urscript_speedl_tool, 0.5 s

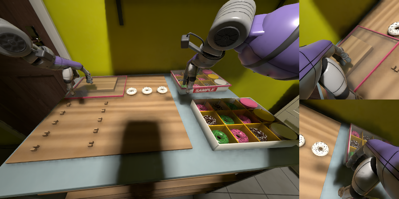R 151 220 343, -8 99 -8, 16 10 98, 49, tips 15 15 124, 21 79 125, 4 79 125, -12 80 122. L -292 235 364, 0 100 -1, -23 0 -97, 79, tips 15 1 125, 24 -94 126, 6 -94 125, -10 -40 66. Base. Camera 323, 0 65 76, 100 0 0

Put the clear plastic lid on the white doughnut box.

speedl(in_tool([0.150, 0.053, 0.025, -0.05, -0.04, -0.09]), a=5) # right
rq_move(123) # right
set_thumb([0.000, 0.000, 0.000]) # right
set_index([0.000, 0.000, 0.000]) # right
set_middle([0.000, 0.000, 0.000]) # right
set_ring([0.000, 0.000, 0.000]) # right
speedl(in_tool([-0.084, -0.025, 0.005, 0.00, 0.01, -0.23]), a=5) # left
rq_move(44) # left
set_thumb([0.000, 0.000, 0.000]) # left
set_index([0.000, 0.000, 0.000]) # left
set_middle([0.000, 0.000, 0.000]) # left
set_ring([0.000, 0.000, 0.000]) # left
set_base([0.000, 0.000, 0.000])
